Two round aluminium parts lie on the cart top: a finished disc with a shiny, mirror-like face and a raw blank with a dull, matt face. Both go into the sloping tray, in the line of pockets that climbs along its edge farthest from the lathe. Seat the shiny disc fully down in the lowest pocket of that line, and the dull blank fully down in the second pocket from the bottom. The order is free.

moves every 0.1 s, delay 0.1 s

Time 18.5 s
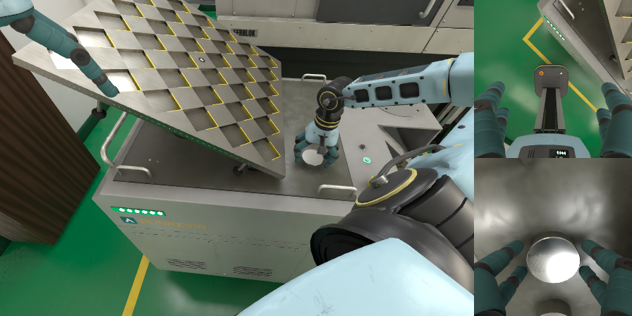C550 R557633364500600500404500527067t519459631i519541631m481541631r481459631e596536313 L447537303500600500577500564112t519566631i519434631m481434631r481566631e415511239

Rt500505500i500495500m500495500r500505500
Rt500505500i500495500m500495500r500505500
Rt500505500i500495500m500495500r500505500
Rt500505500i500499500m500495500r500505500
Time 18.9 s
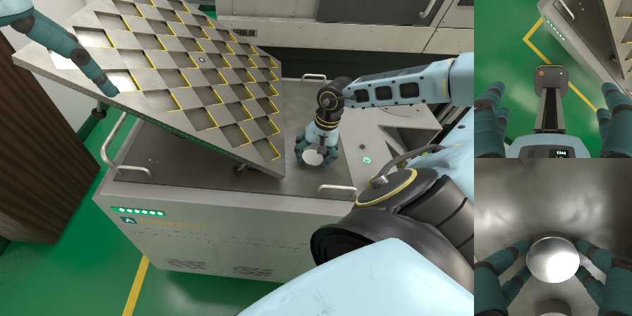C550 R557633364500600500404500527055t519465631i519535631m481535631r481465631e596536313 L447537303500600500577500564112t519566631i519434631m481434631r481566631e415511239

Rt500503500i500496500
Rt500506499i500489498m500490498r500510498
Rt500510498i500482496m500483496r500516496
Rt500511498i500482496m500483496
Ri500483497
Rm500484497r500515497
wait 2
R500491499
R499483498e503496495
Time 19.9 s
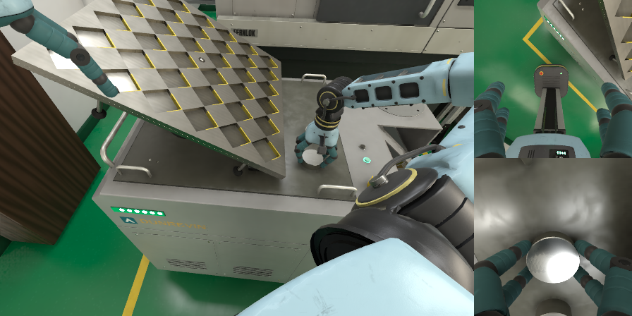C550 R557633364500600500404500527050t519467631i519533631m481532631r481468631e596536312 L447537303500600500577500564112t519566631i519434631m481434631r481566631e415511239

R497468498501500504500
R494458496501500508500
R484452494501500514500
R474453492502500519500
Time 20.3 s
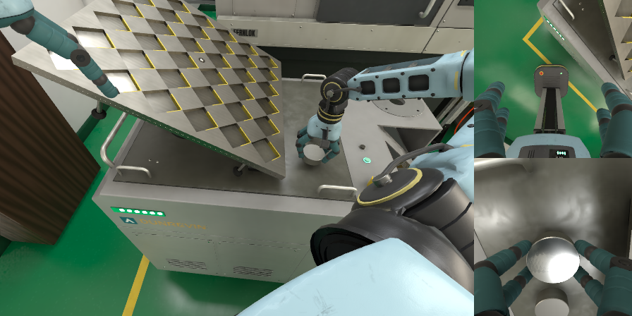C550 R556625364496600500404496527050t519467631i519533631m481532631r481468631e597532309 L447537303500600500577501564112t519566631i519434631m481434631r481566631e415511238

R463459490502500522500
R457467489502500523500
R452475488502500523500
R449483488501500523500
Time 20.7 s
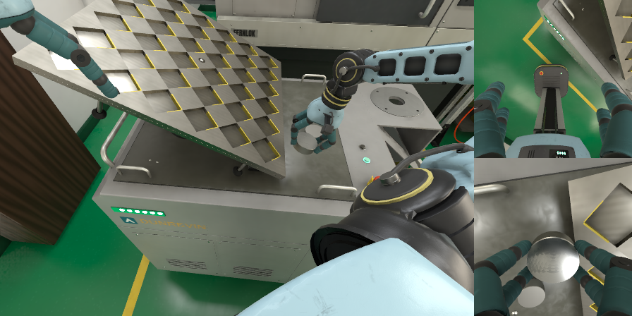C550 R546612362475597503407475526050t519467631i519533631m481532631r481468631e599527302 L447537303500600500577501564112t519566631i519434631m481434631r481566631e415511239

R452491489501500519500
R457499491501500515500
R468505494
R478509496
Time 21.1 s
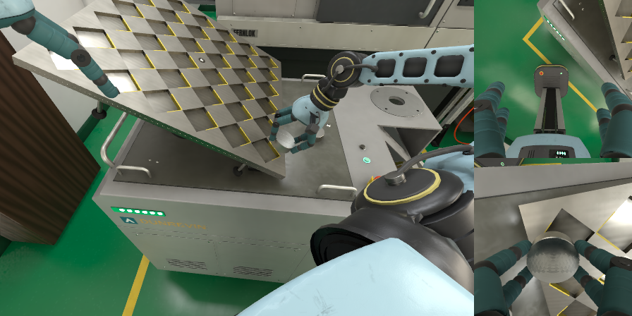C550 R530608359455589504414455526050t519467631i519533631m481532631r481468631e600529302 L447537303500600500577501564112t519566631i519434631m481434631r481566631e415511239

R488507497
hold
R498500498
hold
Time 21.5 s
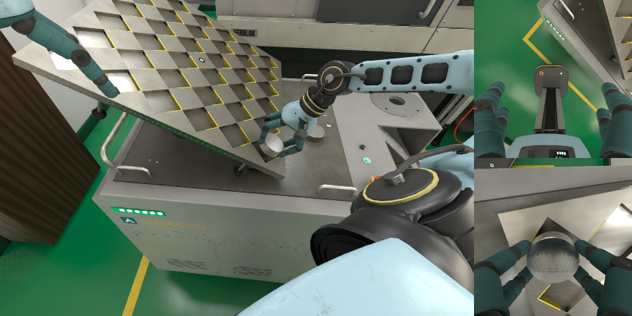C550 R524610358451587504416452526050t519467631i519533631m481532631r481468631e600532305 L447537303500600500577501564112t519566631i519434631m481434631r481566631e415511238

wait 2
R499499499
R498500498
R497502498
R496503498e500506503
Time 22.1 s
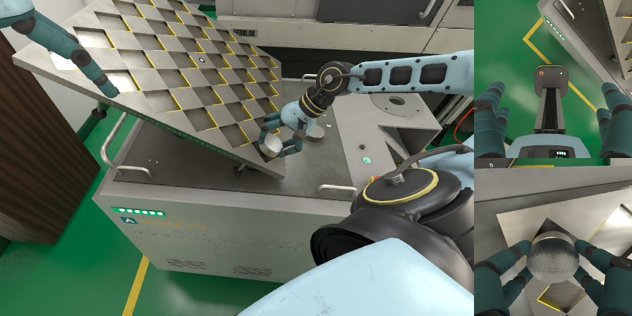C550 R524611358451587504416452526050t519467631i519533631m481532631r481468631e600532305 L447537303500600500577500564112t519566631i519434631m481434631r481566631e415511239

R496504498e500508504
R496504498
R497505499
R497505499
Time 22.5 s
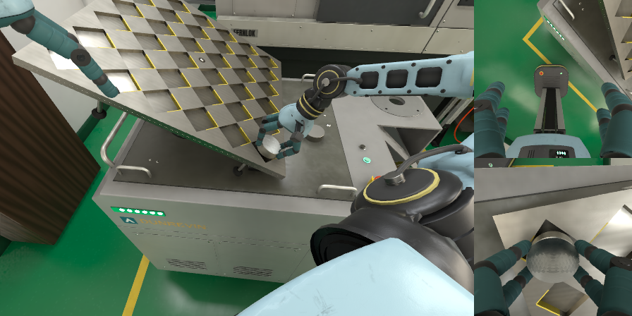C550 R523612358451587504416452526050t519467631i519533631m481532631r481468631e600534306 L447537303500600500577500564112t519566631i519434631m481434631r481566631e415511239

R497505499
R496504498
R497503498
hold
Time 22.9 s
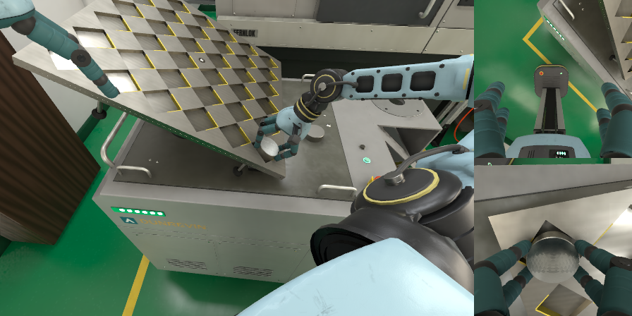C550 R522615358451587504416452526050t519467631i519533631m481532631r481468631e599535307 L447537303500600500577500564112t519566631i519434631m481434631r481566631e415511239

R500498498
hold
hold
hold
